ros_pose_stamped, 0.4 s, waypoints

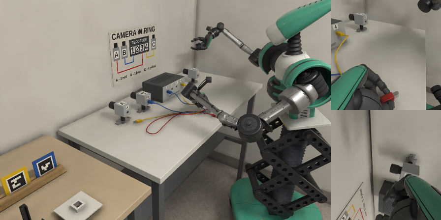R 508 -567 251, 88 47 2, 2 1 -100, 15, tips 15 26 124, 15 68 126, 6 44 74, -10 40 66, -21 38 60. L 413 -26 32, -64 -8 -76, -14 99 1, 3, tips 16 -34 124, 16 -60 125, 7 -44 66, -10 -41 58, -21 -41 53. Base. Camera 560 1230 612, 7 -90 -43, -100 -8 0
right_pose: {position: {x: 0.5081, y: -0.5668, z: 0.2514}, orientation: {x: -0.601, y: 0.359, z: -0.369, w: 0.611}}
right_gripper: {position: 0.0151}
right_thumb: {thumb_x: 0.0151, thumb_y: 0.0259, thumb_z: 0.1243}
right_index: {index_x: 0.0150, index_y: 0.0684, index_z: 0.1258}
right_middle: {middle_x: 0.0064, middle_y: 0.0436, middle_z: 0.0742}
right_ring: {ring_x: -0.0102, ring_y: 0.0399, ring_z: 0.0659}
right_little: {little_x: -0.0213, little_y: 0.0385, little_z: 0.0595}
left_pose: {position: {x: 0.4131, y: -0.0258, z: 0.0325}, orientation: {x: 0.065, y: -0.937, z: 0.020, w: 0.342}}
left_gripper: {position: 0.0033}
left_thumb: {thumb_x: 0.0155, thumb_y: -0.0338, thumb_z: 0.1236}
left_index: {index_x: 0.0157, index_y: -0.0605, index_z: 0.1246}
left_middle: {middle_x: 0.0065, middle_y: -0.0437, middle_z: 0.0661}
left_ring: {ring_x: -0.0097, ring_y: -0.0413, ring_z: 0.0583}
left_little: {little_x: -0.0214, little_y: -0.0407, little_z: 0.0532}
base: {forward: 0.0000, left: 0.0000, turn_left: 0.000}

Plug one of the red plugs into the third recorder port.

right_pose: {position: {x: 0.5080, y: -0.5669, z: 0.2514}, orientation: {x: -0.601, y: 0.359, z: -0.369, w: 0.611}}
right_gripper: {position: 0.0147}
right_thumb: {thumb_x: 0.0152, thumb_y: 0.0260, thumb_z: 0.1243}
right_index: {index_x: 0.0148, index_y: 0.0680, index_z: 0.1257}
right_middle: {middle_x: 0.0063, middle_y: 0.0438, middle_z: 0.0743}
right_ring: {ring_x: -0.0102, ring_y: 0.0398, ring_z: 0.0658}
right_little: {little_x: -0.0206, little_y: 0.0386, little_z: 0.0589}
left_pose: {position: {x: 0.4129, y: -0.0264, z: 0.0539}, orientation: {x: 0.065, y: -0.937, z: 0.020, w: 0.342}}
left_gripper: {position: 0.0000}
left_thumb: {thumb_x: 0.0156, thumb_y: -0.0369, thumb_z: 0.1226}
left_index: {index_x: 0.0157, index_y: -0.0575, index_z: 0.1235}
left_middle: {middle_x: 0.0064, middle_y: -0.0437, middle_z: 0.0660}
left_ring: {ring_x: -0.0105, ring_y: -0.0424, ring_z: 0.0579}
left_little: {little_x: -0.0209, little_y: -0.0400, little_z: 0.0533}
